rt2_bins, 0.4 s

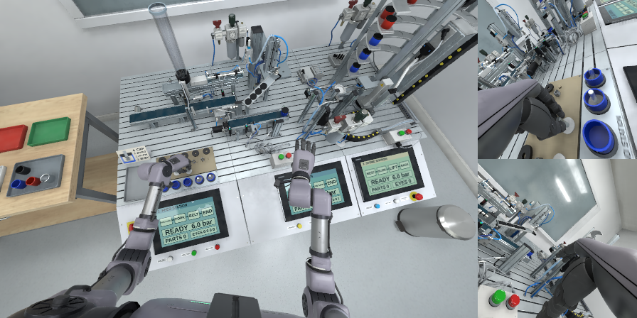R 523 -217 210, 56 -21 -80, 82 -2 57, 96, tips 15 -12 123, 26 105 124, 5 106 125, -16 106 122, -40 102 103. L 452 306 47, 2 -1 -100, -81 58 -2, 4, tips 14 -36 125, 21 -55 126, 5 -55 125, -11 -40 66, -27 -38 59. Base. Camera 216 6 886, 36 4 -93, 11 -99 0

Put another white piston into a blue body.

0 128 128 128 128 128 128 0 128 128 128 128 128 128 128 128 128 128 128 128 128 128 128 128 128 131 128 128 128 255 128 124 127 129 130 127 128 127 127 128 128 126 128 128 126 128 128 128
